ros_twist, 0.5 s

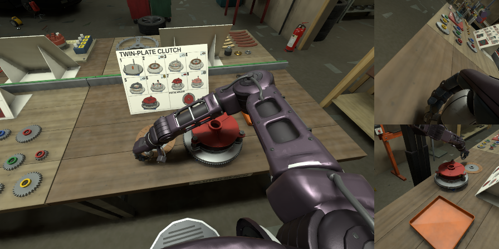R 416 79 899, -1 0 -100, 28 96 0, 10, tips 13 28 104, 20 50 105, 6 51 105, -8 36 47, -18 35 42. Base. Head -13 52. Camera 125 -19 1446, 60 -14 -79, -23 -97 0

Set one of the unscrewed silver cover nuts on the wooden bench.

twist: {linear: {x: -0.004, y: 0.008, z: -0.029}, angular: {x: 0.00, y: 0.00, z: 0.00}}
gripper: {position: 0.000}
thumb: {thumb_x: 0.000, thumb_y: 0.000, thumb_z: 0.000}
index: {index_x: 0.000, index_y: 0.000, index_z: 0.000}
middle: {middle_x: 0.000, middle_y: 0.000, middle_z: 0.000}
ring: {ring_x: 0.000, ring_y: 0.000, ring_z: 0.000}
little: {little_x: 0.000, little_y: 0.000, little_z: 0.000}
cmd_vel: {linear: {x: 0.000, y: 0.000}, angular: {z: 0.000}}
head: {pan: 0.00, tilt: 0.00}
